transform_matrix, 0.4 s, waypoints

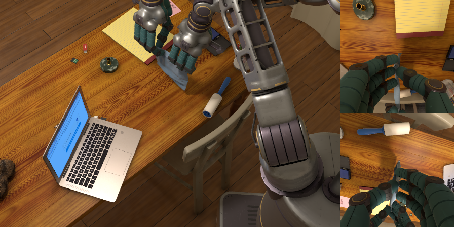R 550 476 219, 7 14 -99, -87 49 1, 0, tips 0 -11 230, 37 7 232, 0 15 235, -37 8 232. L 652 598 188, -8 -8 -99, 74 -67 0, 0, tips 0 11 229, 37 -9 232, 0 -16 234, -37 -10 232. Camera -635 497 1679, 54 2 -84, 6 -100 2
right matrix: -0.481 -0.874 0.072 0.550 -0.862 0.487 0.140 0.476 -0.157 0.005 -0.988 0.219; gripper: 0.000; thumb: 0.000 -0.011 0.230; index: 0.037 0.007 0.232; middle: 0.000 0.015 0.235; ring: -0.037 0.008 0.232
left matrix: 0.670 0.739 -0.078 0.652 0.734 -0.674 -0.078 0.598 -0.110 -0.005 -0.994 0.188; gripper: 0.000; thumb: 0.000 0.011 0.229; index: 0.037 -0.009 0.232; middle: 0.000 -0.016 0.234; ring: -0.037 -0.010 0.232

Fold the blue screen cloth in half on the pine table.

right matrix: -0.491 -0.868 0.070 0.507 -0.858 0.496 0.134 0.514 -0.151 0.006 -0.988 0.223; thumb: 0.000 -0.004 0.226; middle: 0.000 0.007 0.232; ring: -0.037 0.007 0.232
left matrix: 0.667 0.740 -0.083 0.613 0.736 -0.672 -0.078 0.636 -0.114 -0.009 -0.993 0.190; gripper: 0.001; thumb: 0.000 0.007 0.227; middle: 0.000 -0.010 0.232; ring: -0.037 -0.011 0.232
